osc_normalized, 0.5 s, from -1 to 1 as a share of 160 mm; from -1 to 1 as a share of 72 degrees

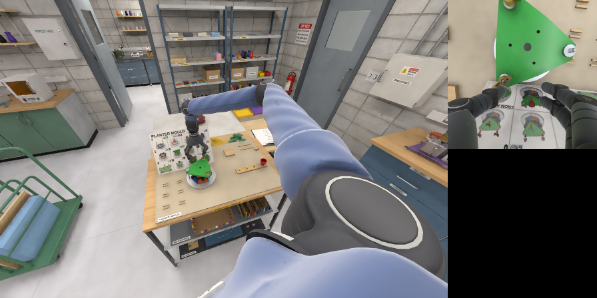R 829 -437 1012, -1 0 -100, 36 93 0, 67, tips 0 -44 175, 15 46 177, -15 46 177. Base. Camera 123 -64 1739, 57 -50 -65, -66 -75 0

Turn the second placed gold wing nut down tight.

[-0.220, 0.072, 0.004, 0.000, 0.000, 0.000, 0.06, 0.000, -0.011, -0.001, 0.000, 0.000, 0.000, 0.000, 0.000, 0.000, 0.000, 0.000, 0.000]
